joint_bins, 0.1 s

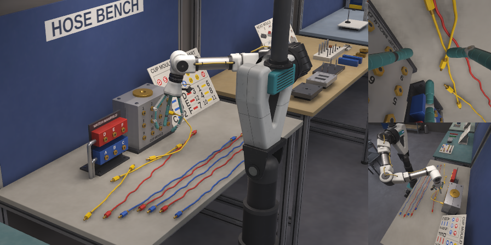R joints 61 52 -69 98 77 -77 -86, 613 -252 120, 10 22 -97, -63 77 11, 60, tips 0 -36 199, 32 19 199, -32 18 199. Torso joints 500. Base. Camera -831 1565 1159, 54 -74 -40, -80 -60 0

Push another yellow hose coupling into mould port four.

128 123 125 124 129 129 116 89 128 128 128 128 128 128 128 128 128 128 128 128 128
